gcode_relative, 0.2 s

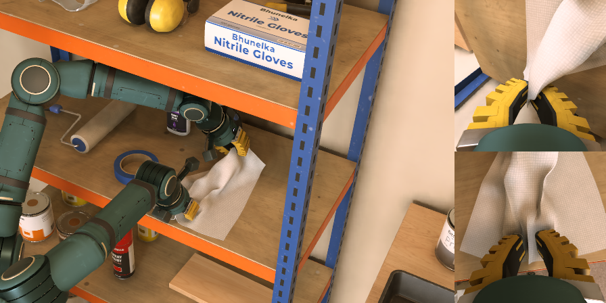R 303 527 973, 1 53 -85, 100 -3 -1, 17. L 345 710 1042, 36 43 -83, -92 1 -40, 4. Camera 859 -380 2006, -35 70 -63, 88 47 4

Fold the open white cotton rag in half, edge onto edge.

T1 G91 G1 X-0.2 Y2.7 Z1.3 A0.0 B0.0 C0.0 S40.5
T2 G91 G1 X0.0 Y0.0 Z0.0 A0.0 B0.0 C0.0 S5.7
